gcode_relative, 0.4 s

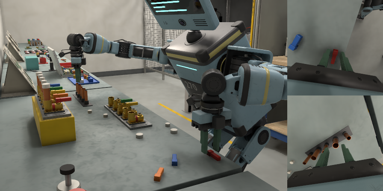R 577 -441 106, -1 0 -100, -32 -95 0, 40. L 358 439 24, 0 0 -100, -100 2 0, 32. Base. Camera 877 1118 408, -39 -89 -25, -91 40 -1

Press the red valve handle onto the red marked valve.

T2 G91 G1 X-0.4 Y0.3 Z-7.7
